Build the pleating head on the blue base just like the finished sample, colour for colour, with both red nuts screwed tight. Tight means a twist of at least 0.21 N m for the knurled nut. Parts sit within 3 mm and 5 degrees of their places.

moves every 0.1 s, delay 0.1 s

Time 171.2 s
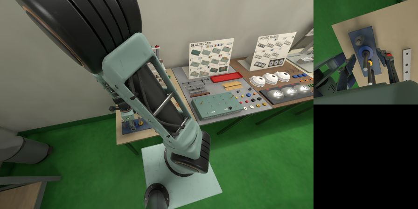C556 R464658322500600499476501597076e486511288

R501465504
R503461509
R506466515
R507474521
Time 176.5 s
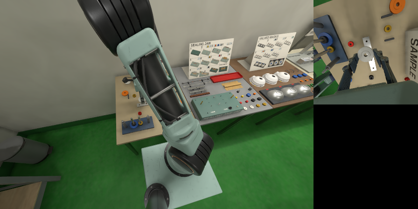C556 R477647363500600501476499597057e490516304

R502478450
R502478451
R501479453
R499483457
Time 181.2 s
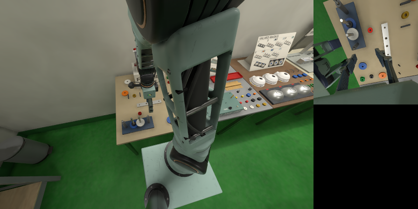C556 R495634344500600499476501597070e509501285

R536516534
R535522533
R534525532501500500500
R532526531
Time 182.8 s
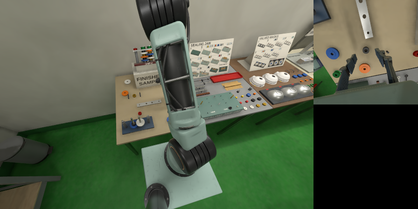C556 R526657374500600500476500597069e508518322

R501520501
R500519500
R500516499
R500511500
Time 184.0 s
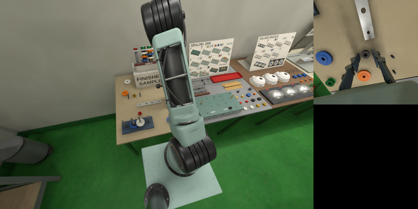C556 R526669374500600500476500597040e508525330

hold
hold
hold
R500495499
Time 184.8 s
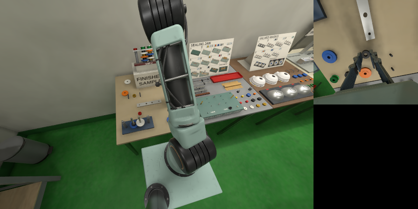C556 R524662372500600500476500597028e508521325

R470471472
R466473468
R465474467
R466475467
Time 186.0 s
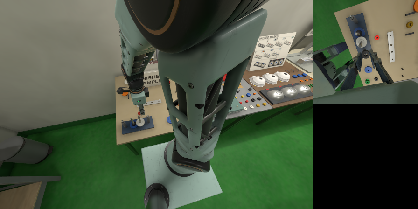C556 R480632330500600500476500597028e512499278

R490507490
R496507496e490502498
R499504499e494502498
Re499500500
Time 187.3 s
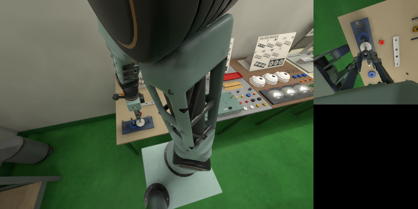C556 R476638325500600499476501597028e506500277

R500516500
R500524500
R500530500
R500529500
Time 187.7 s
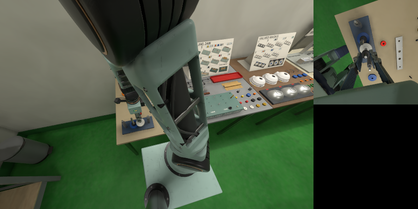C556 R476647325500600499476501597028e499503281

R500523500
R501517499
R500511499
R500505500
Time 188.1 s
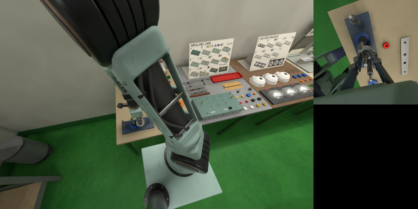C556 R476656325500600500476500597027e491508287

R500501500
hold
hold
R500500500500500500540
R500500500500500500540
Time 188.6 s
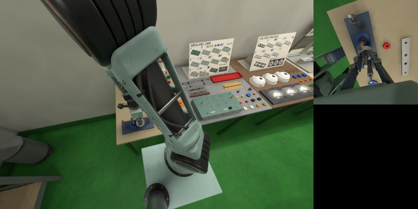C556 R476657325500600500476500597027e490509288

R500500500500500500540
R500500500500500500539
hold
hold
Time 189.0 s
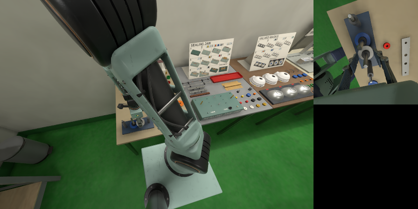C556 R476657325500600500476500597064e490509288

R500499500
R500492500
R500483500
R499471502
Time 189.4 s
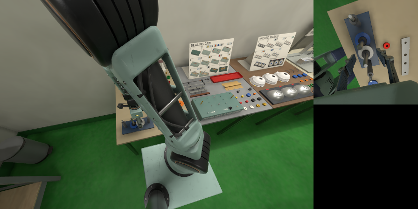C556 R476656325500600500476500597076e491508287

R496462506
R492462514
R487468524
R482479534
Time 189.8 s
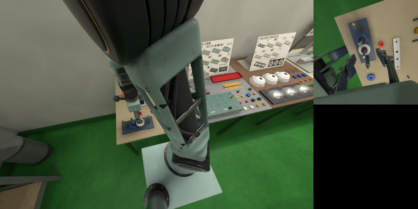C556 R474641329499600500476500597076e500502280

R478488541
R475498545
R474506547
R475512546
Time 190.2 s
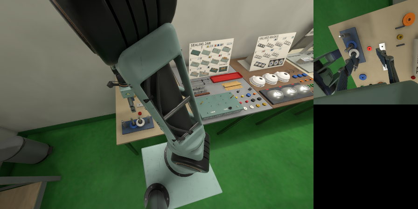C556 R465635345500600499476501597076e493507286

R475515545
R475516546
R475517545
R476517545
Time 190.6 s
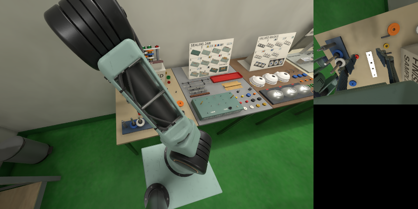C556 R453640365501600499476501597076e480520299

R475517545
R476517544
R478516541
R481515535
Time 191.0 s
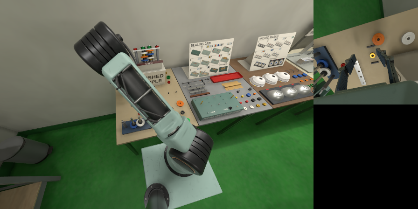C556 R443648384501600499476502597076e472536314

R485514528
R490513517
R495511508
R498506503
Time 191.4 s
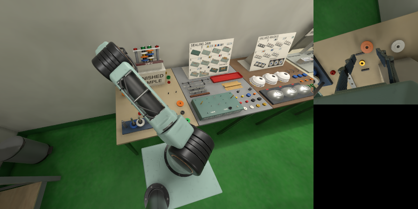C556 R436653395501600499476502597076e470550323

hold
hold
hold
hold
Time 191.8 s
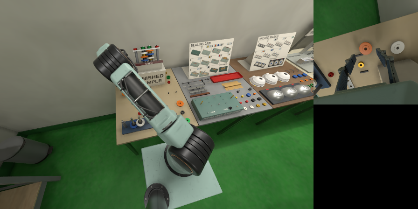C556 R436656397500600499476501597076e470551324

R499506500
R498512500
R497518500
R497521500
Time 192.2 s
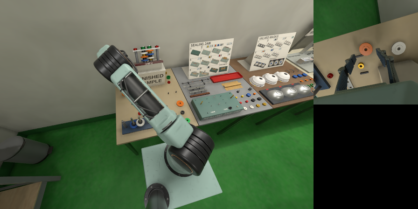C556 R435657396500600499476501597076e470553324

R498521500
R499517500
R500512500
R500508500
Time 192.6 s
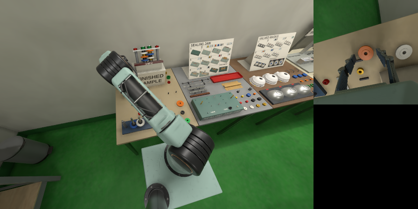C556 R434667396500600499476501597076e469558326

hold
hold
hold
R500500500500500500470
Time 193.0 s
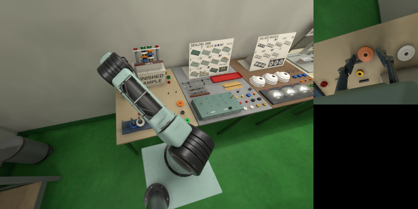C556 R434669396500600499476501597076e469559326

hold
hold
hold
hold
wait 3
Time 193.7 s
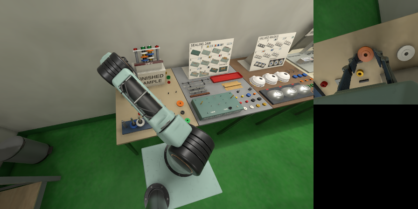C556 R434669396500600499476501597058e469559326

hold
hold
R500496499
R500488499
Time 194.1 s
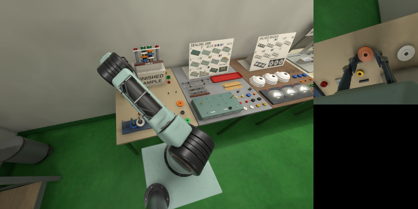C556 R434669396500600499476500597056e469559326

R503479492e498482488
R508473481
R512470469
R515472462
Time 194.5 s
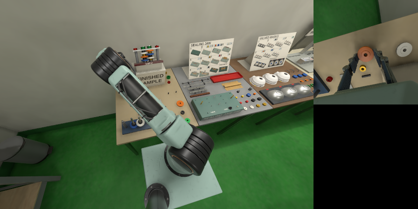C556 R436661392499600500476500597056e469550321

R517476457
R518477455
R518477455
R518477455
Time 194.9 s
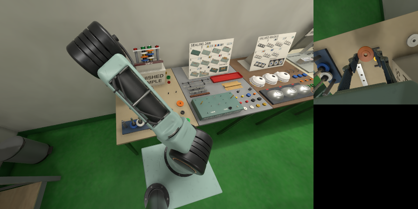C556 R443649374499600500476499597056e472531307

R518477455
R518477455
R518479455
R518481454
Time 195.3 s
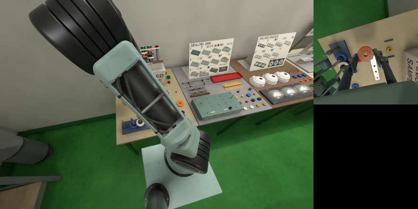C556 R451639354499600500476499597056e482515292

R519485454
R518490454
R517496459
R514501466
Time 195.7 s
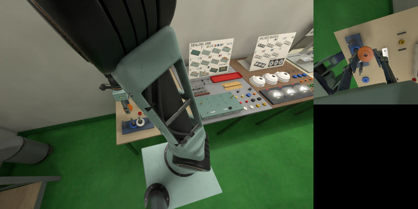C556 R460633334499600500476500597056e496504279

R510505476
R505507486
R502506494
R501503498
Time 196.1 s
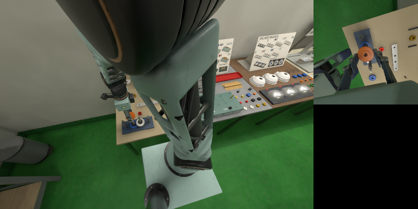C556 R464634323500600500476500597056e502501275

hold
hold
hold
hold
R499503501
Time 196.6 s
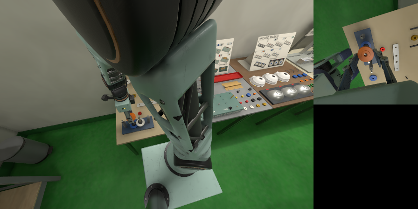C556 R465635322500600499476501597056e502501275

R499507501
R500508500
R500507500
R500511500
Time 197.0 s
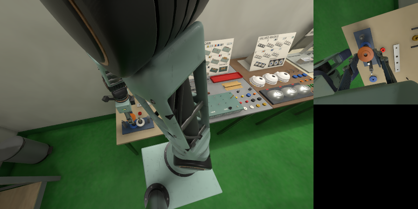C556 R464638323500600499476501597056e500502276

R500516500
R500524500
R500529500
R500528500
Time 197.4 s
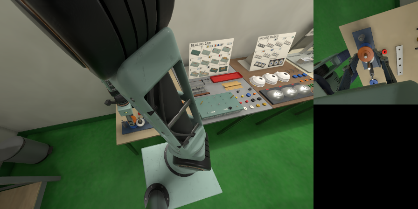C556 R464647323500600499476501597056e494505279

R500523500
R500516500
R500511500
R500505500
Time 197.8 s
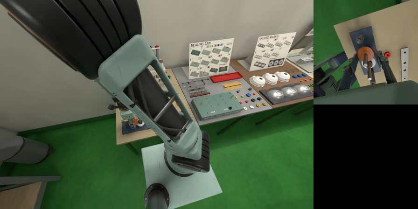C556 R464656323500600499476501597056e486510284

hold
hold
R500500500500500500514
hold
hold
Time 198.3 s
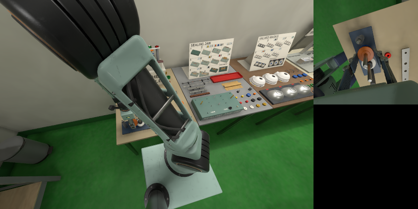C556 R464657323500600499476500597056e485511285

hold
R500499500
R500492500
R500483500
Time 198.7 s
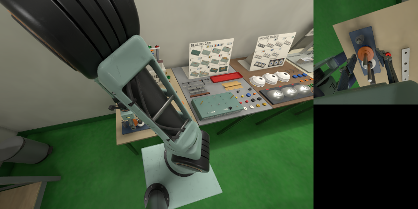C556 R464657323500600499476501597070e486511284

R500471502
R499462505
R498462514
R497468524
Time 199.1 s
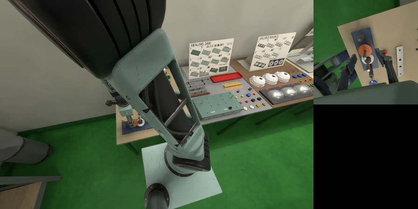C556 R464645324499600500476500597070e494505279

R496479536e496503506
R495490545
R494501550
R495510551
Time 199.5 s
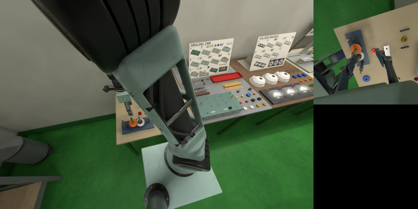C556 R462635338500600499476501597070e494506282

R495516551
R494518549
R495519549
R495520550
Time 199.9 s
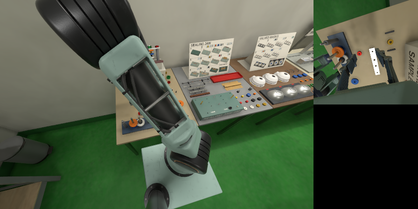C556 R460640360501600499476502597070e483516296

R494519547
R495518545
R496517537
R497515529
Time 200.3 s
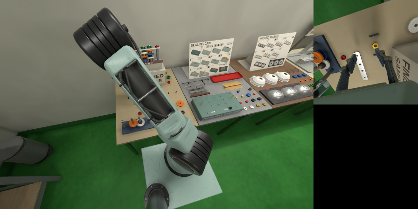C556 R458649381501600499476502597070e477530312

R497513518
R498510509
R499505503
hold
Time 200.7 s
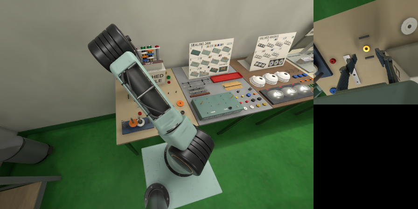C556 R456655390500600499476501597070e476538319

hold
hold
R500494500
R500487500
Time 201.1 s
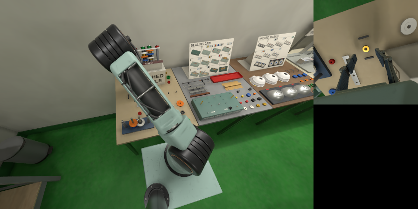C556 R456655390500600499476501597070e476538319

R500478500
R500473500
R500473500
R500475500
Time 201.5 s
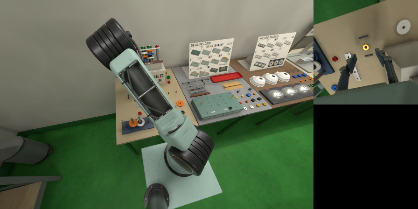C556 R456646390500600500476500597070e478533317

R500482500
R500489500
R500495500
hold
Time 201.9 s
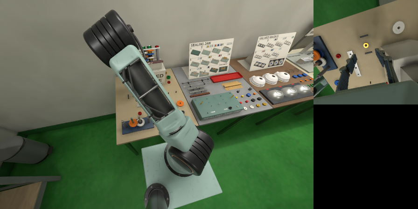C556 R456638390500600500476500597070e479530315

hold
R499493500
R499484500
R500475500
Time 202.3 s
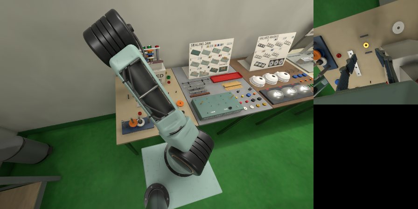C556 R456637390500600500476500597070e480529314

R501469500
R501469500
R500473500
R499480501
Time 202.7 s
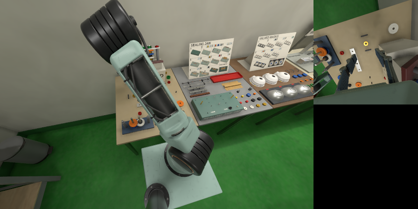C556 R456624390500600500476500597070e482525311

R500487500
R500494500
hold
hold
